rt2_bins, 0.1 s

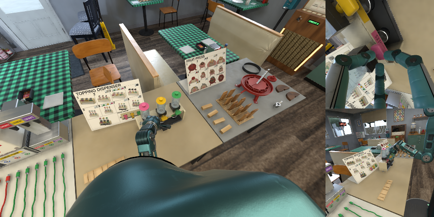R 454 -107 165, 50 0 -87, -44 86 -25, 19, tips 0 -18 152, 15 9 153, -16 9 152. Base. Head -25 55. Camera 95 -31 847, 52 -24 -82, -42 -91 0

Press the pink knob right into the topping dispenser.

0 127 128 128 128 128 128 221 128 128 128 128 128 128 128 128 128 128 128 128 128 128
